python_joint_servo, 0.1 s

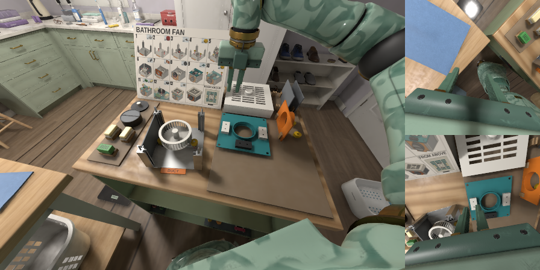R joints 116 43 -86 94 -125 128 31, 534 -233 1031, 1 0 -100, -42 -91 0, 15. L joints 152 78 -113 113 164 -140 91, 399 401 1072, 0 0 -100, 0 -100 0, 60. Torso joints 236. Base. Head -17 50. Camera 185 -22 1265, 61 -19 -77, -29 -96 0
right.servo_j([2.020, 0.758, -1.501, 1.636, -2.187, 2.232, 0.539])
right.gripper.move(0.015)
left.servo_j([2.648, 1.354, -1.974, 1.974, 2.861, -2.448, 1.583])
left.gripper.move(0.060)
torso.move(0.236)
base.move(0.000, 0.000, 0.000)
head.move(-0.296, 0.874)

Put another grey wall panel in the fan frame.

right.servo_j([2.043, 0.840, -1.538, 1.604, -2.191, 2.230, 0.439])
right.gripper.move(0.019)
